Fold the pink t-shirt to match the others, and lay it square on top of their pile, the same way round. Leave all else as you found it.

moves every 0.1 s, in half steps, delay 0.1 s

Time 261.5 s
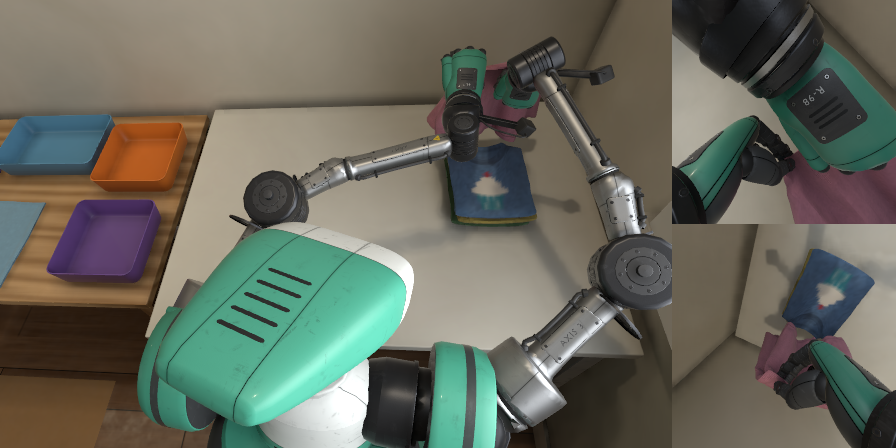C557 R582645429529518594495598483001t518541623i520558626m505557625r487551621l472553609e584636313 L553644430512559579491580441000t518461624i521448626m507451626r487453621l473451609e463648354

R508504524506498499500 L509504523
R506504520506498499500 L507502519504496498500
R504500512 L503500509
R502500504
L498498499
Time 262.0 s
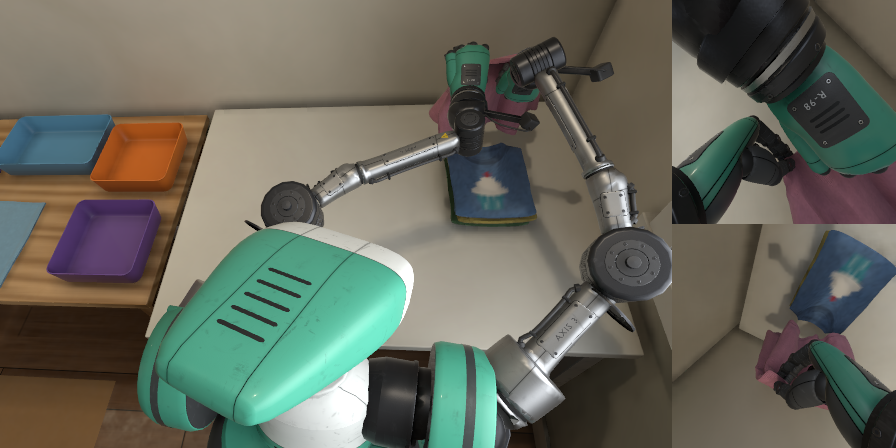C557 R583646434528514595496599486001t518541623i520558626m505557625r487551621l472553609e583636315 L555645435511558581493582443000t518461624i521448626m507451626r487453621l473451609e468650351

hold
hold
hold
hold
hold
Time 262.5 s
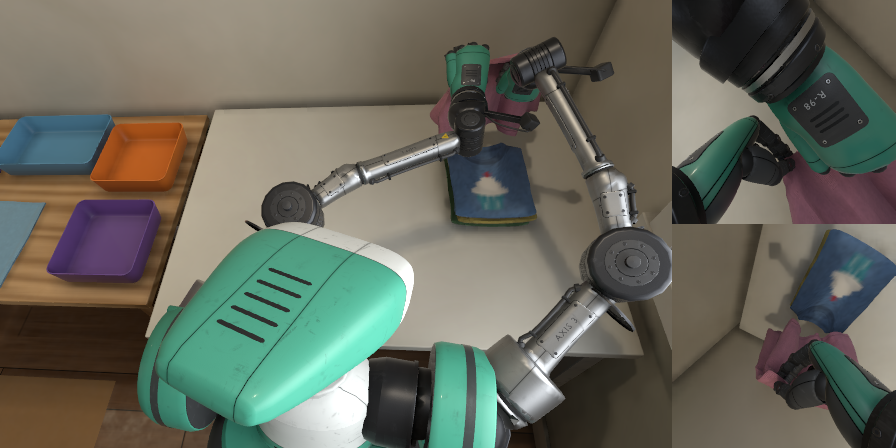C557 R584646434528514595496599486001t518541623i520558626m505557625r487551621l472553609e583637315 L555645435511557581493582443000t518461624i521448626m507451626r487453621l473451609e468650351

hold
hold
hold
hold
hold
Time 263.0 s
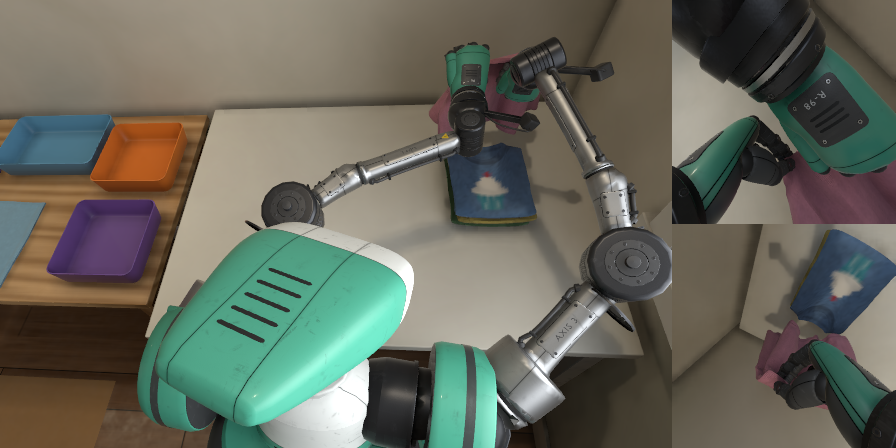C557 R583646434528514595496599486001t518541623i520558626m505557625r487551621l472553609e583636315 L555645435511557581493582443000t518461624i521448626m507451626r487453621l473451609e468650352

hold
hold
hold
hold
hold
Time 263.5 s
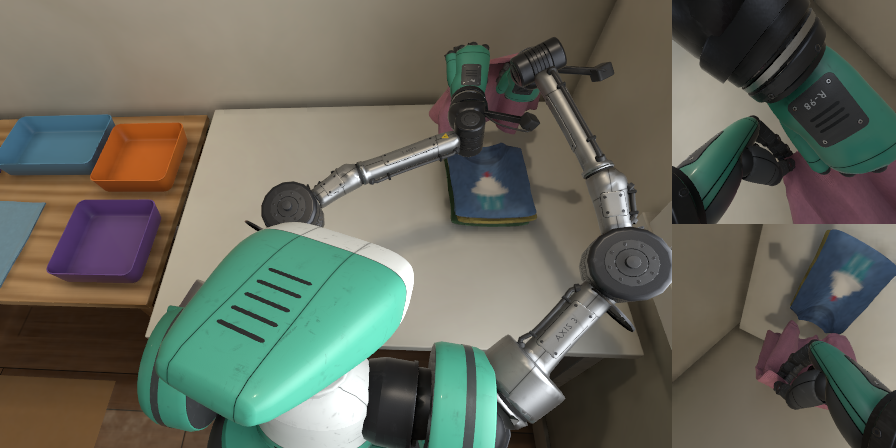C557 R584646434528514595496599486001t518541623i520558626m505557625r487551621l472553609e583636315 L555645435511557581493582443000t518461624i521448626m507451626r487453621l473451609e468650352

hold
hold
hold
hold
R499504497 L499506497
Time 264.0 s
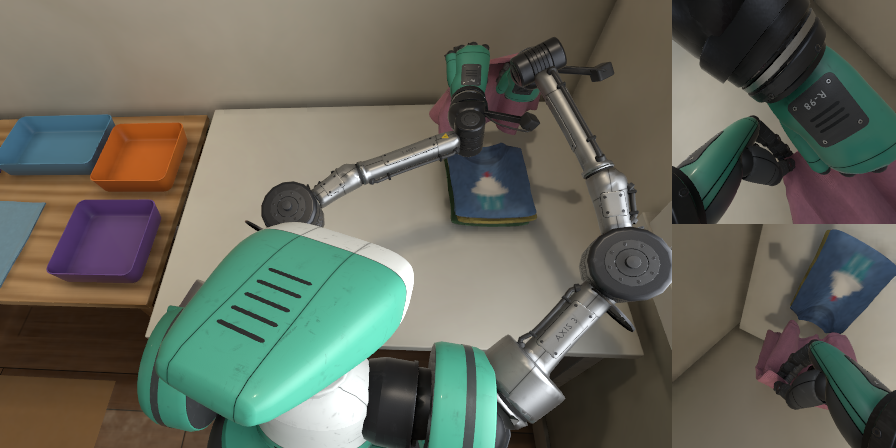C557 R584646434528514595496599486001t518541623i520558626m505557625r487551621l472553609e583636315 L555645435511557581493582443000t518461624i521448626m507451626r487453621l473451609e468650352

R499512497 L498512496
R501518496499498502500e509510497 L499518494
R500518493497500501500e509512497 L499518494
R501518491497500501500 L500520493
R498520492 L499522490
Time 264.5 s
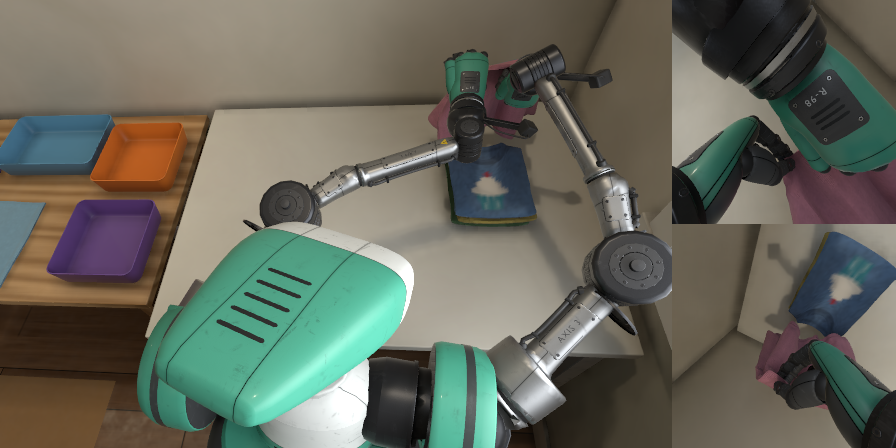C557 R583650433527515595496599485001t518541623i520558626m505557625r487551621l472553609e585639314 L555650434511557581493582443000t518461624i521448626m507451626r487453621l473451609e466651353

R501522491499500502500 L499522490
R499522490497500501500 L499522490
R499522487 L498520489
R500520486497500501500 L500520486
R501520484496500502500 L499520483499500502500
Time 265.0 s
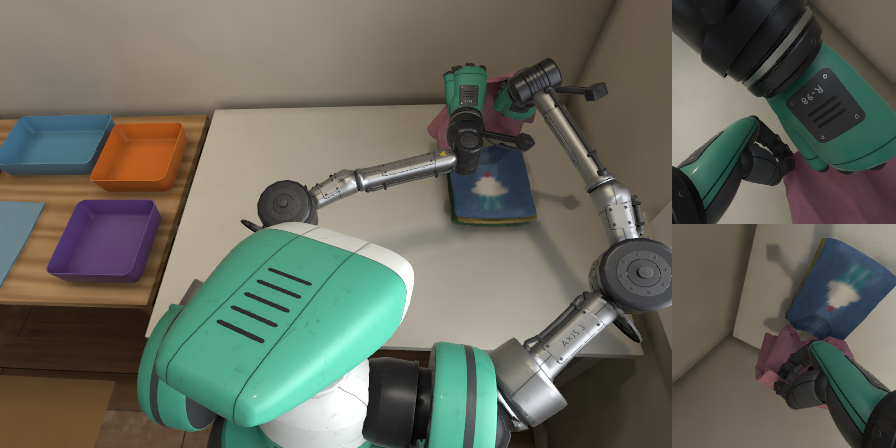C557 R583655430527517595495599484001t518541623i520558626m505557625r487551621l472553609e587640312 L555655431511557581493582443000t518461624i521448626m507451626r487453621l473451609e465653355

R498518482494500501500 L500520481
R499518480494500501500 L499520480497500501500
R498516477 L498520477
R499518473496500502500 L498518475
R500518471494500501500 L499518473497500501500
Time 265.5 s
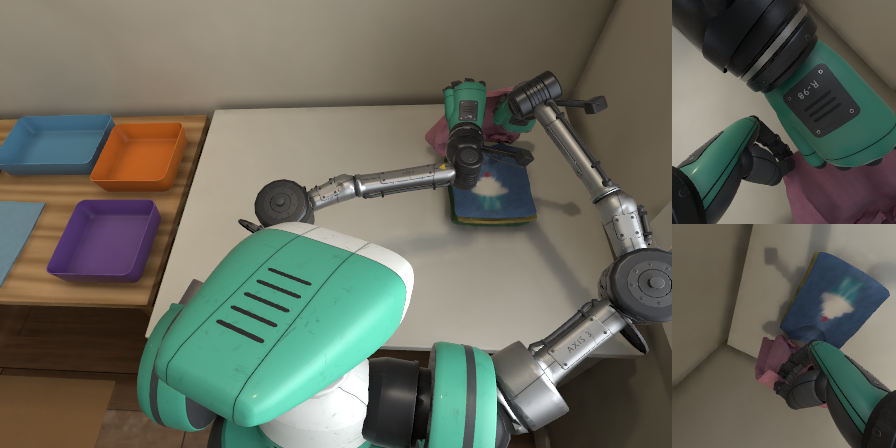C557 R583661425527521594494598480001t518541623i520558626m505557625r487551621l472553609e591642308 L555661426511558580492581442000t518461624i521448626m507451626r487453621l473451609e463655357

R498516470494500501500 L498518470
R498516470494500501500 L496518469497500501500
R497516467494500501500 L497516467
R499516468494500501500 L497516467497500501500
R499516468494500501500 L499518466
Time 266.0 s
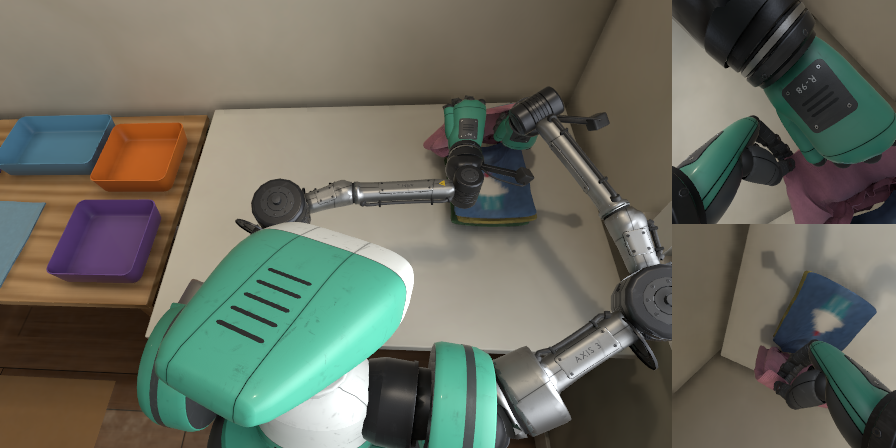C557 R583666417526526593493597475001t518541623i520558626m505557625r487551621l472553609e594643302 L554665418511560579492580441000t518461624i521448626m507451626r487453621l473451609e461656358

R499516468493500503500 L497518467
R497516467e513514480 L498518470497500501500
R496518469494500501500e512514482 L498518470
R498520470494500501500e511514483 L498518470497500501500
R499516473493500503500 L497518472497498501500
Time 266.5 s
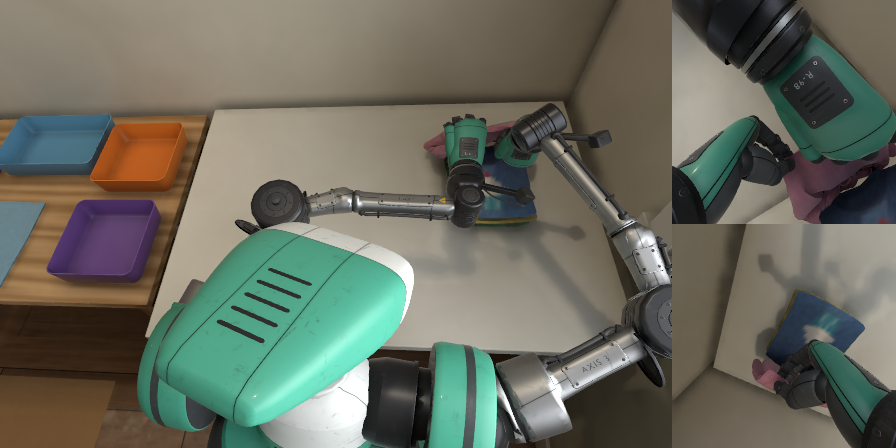C557 R582670410526530592492595471001t518542623i520558626m505557625r487551621l472553609e597645298 L554670411511561578492579439000t518461624i521448626m507451626r487453621l473451609e460658359

R499516473493500503500 L498518475
R499516473492500502500 L499518473497500501500
R500518474493500503500 L499518473496500502500
R499518476493500503500 L498518475
R499516476493502503500 L499518476497500501500
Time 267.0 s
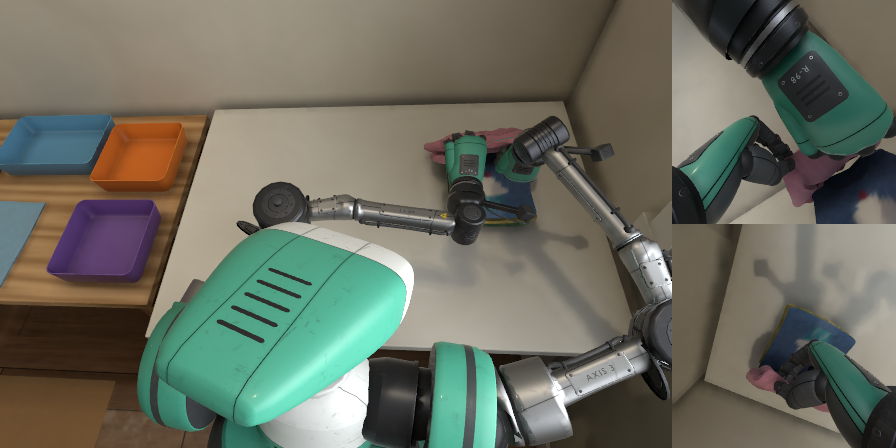C557 R582675402525536590490593465001t518542623i520558626m505557625r487551621l472553609e599648293 L554675403510563577491577437000t518461624i521448626m507451626r487453621l473451609e461660359

R498516477493500500500 L498516477497500501500
R497514479494500501500 L498514477497500501500
R499514480494500501500 L498514477497500501500
R499514480494500501500 L499516480497500501500
R499514480494500501500 L499514483497500501500
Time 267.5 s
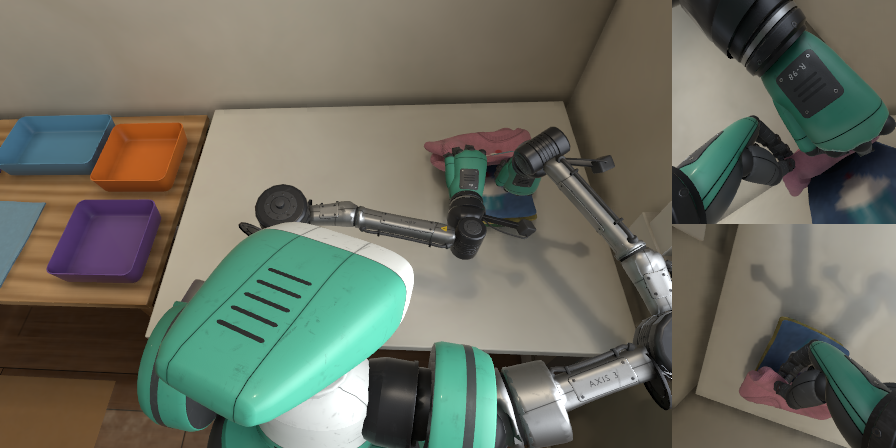C557 R582679397525541588489591461001t518542623i520558626m505557625r487551621l472553609e600649291 L554679398511565575491576436000t518461624i521448626m507451626r487453621l473451609e461662359

R499512483494500501500 L499512483497500501500e503520499
R501510484496500502500 L499510483e503524499
R500510486496500502500 L498512484497500501500
R499510487496500502500 L499510487
R498504492
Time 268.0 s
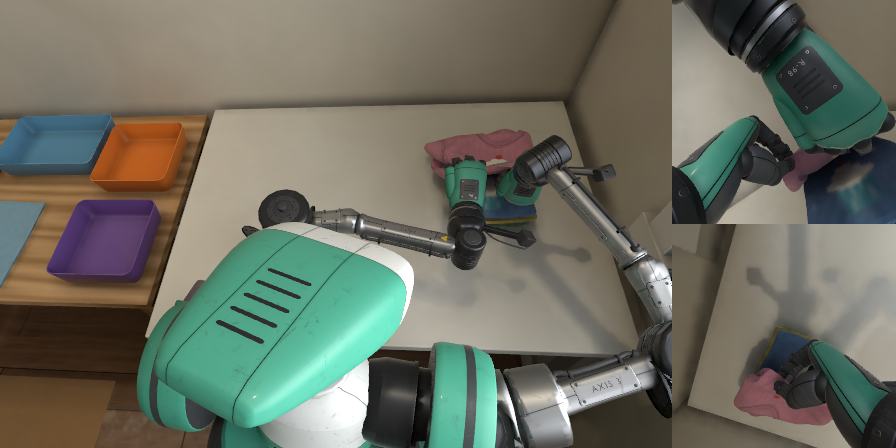C557 R582683393524545586488589457001t518542623i520559626m505557625r487551621l472553609e601651288 L553682394510567574491574434000t518461624i521448626m507451626r487453621l473451609e462666359

hold
hold
L499500497
hold
hold
hold
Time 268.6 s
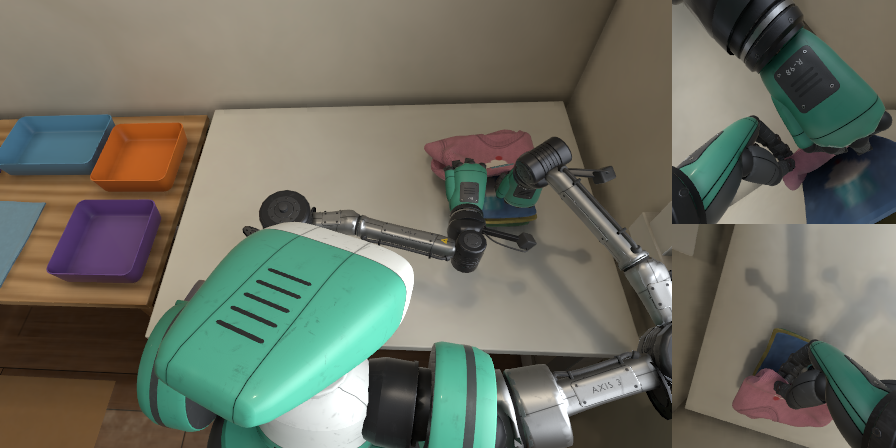C557 R582683393524545586487589456001t518542623i520559626m505557625r487551621l472553609e601651288 L553683393510567574490574434000t518461624i521448626m507451626r487453621l473451609e462666359

R503500499
hold
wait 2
R499502494497500501500 L498502496
R499506490 L498506492498500499500
R500510486494500501500 L499512487497500501500
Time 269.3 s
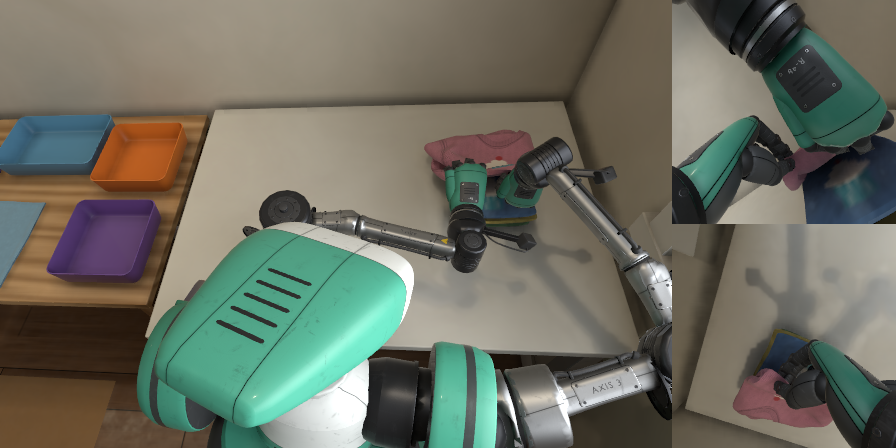C557 R582683392524546585487589455001t518542623i520559626m505557625r487551621l472553609e601651288 L553683393510567574490574434000t518461624i521448626m507451626r487453621l473451609e462667359

R501512484494500501500 L501514484497498501500
R499514483494500501500 L500516481497498501500
R499516483493500503500 L500516481496500499500
R499516483492502502500 L499518483
R499518483492502502500 L499518483497500501500
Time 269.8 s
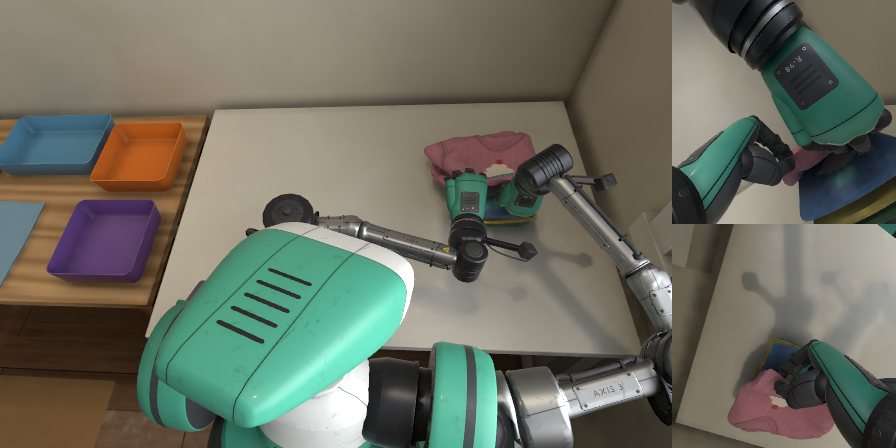C557 R582687388523551583486586451001t518542623i520559626m505557625r487551621l472553609e602652286 L554687389510569572491572432000t518461624i521448626m507451626r487453621l473451609e463669358

R499516483492500502500 L499518483497500501500
R501516484492500502500 L499516483497500501500
R502512487493500503500 L500514486
R499512490493500503500m500491496 L499510490
R500506493 L499506494
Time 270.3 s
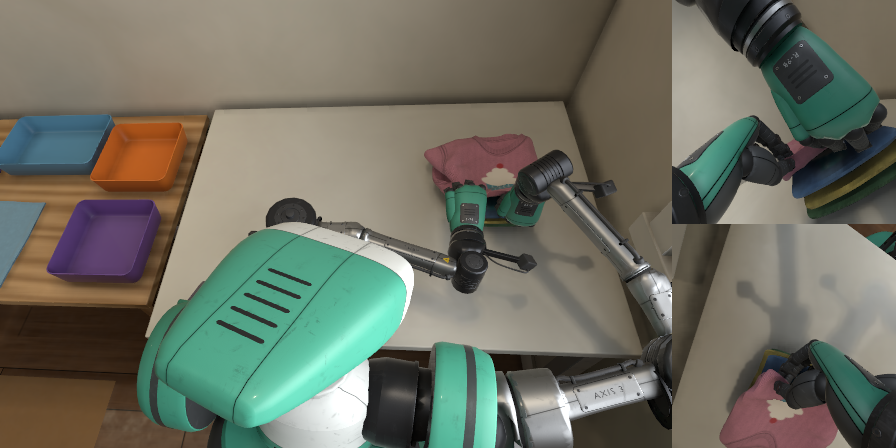C557 R582691384522556579484583446001t518542623i520559626m505557625r487551621l472553609e602653285 L554692385510570570490571430000t518461624i521448626m507451626r487453621l473451609e464671357

hold
hold
hold
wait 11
L499500497t501475489i499517493m498508495r500498500l499498500
L499500494t499490495i500503498m498497498r499489501l498490501
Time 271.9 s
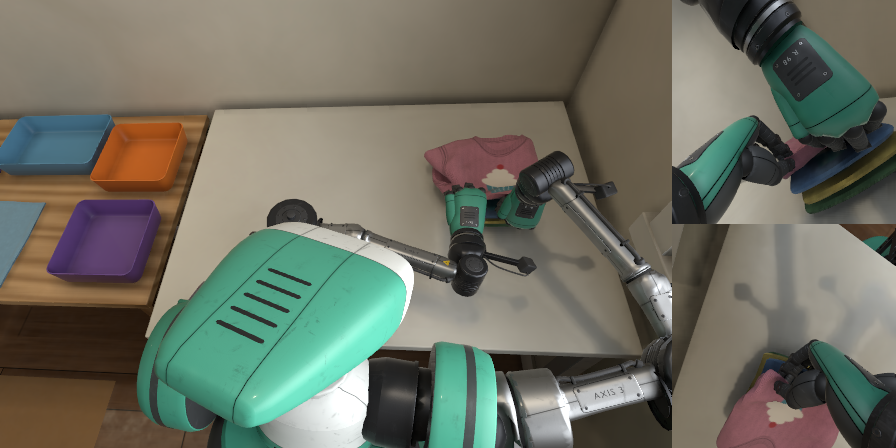C557 R582692383522558579484582445001t517542623i520559626m504557625r487551621l472553609e602653285 L553692385510570570491571430000t517461624i520447626m506451626r487453621l473451609e464671357

L500500493t498509500i501488499m499487500r500481501l498482501e500512500
L499500494t498516501i502484499m500484500r500480500l500483500e500518500
L499502494t498519502i501484499m500482500r501488499
L499500494t499510501i500492500m500490500r501494499l501493499
L499502494t500502500i500498500m500495500
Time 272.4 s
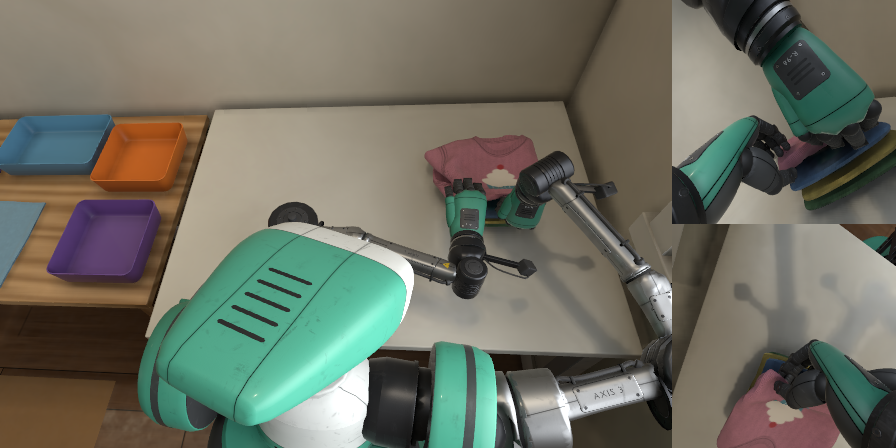C557 R582692383522558579484582445001t518542623i520559626m504557625r487551621l472553609e602654285 L553693383510570570491571430032t515477625i521429625m504431626r488431621l472431610e464674357

L499502494r500499500l501497500
L499502494
L497500491
L488498482497504501500
L477494473497510501500
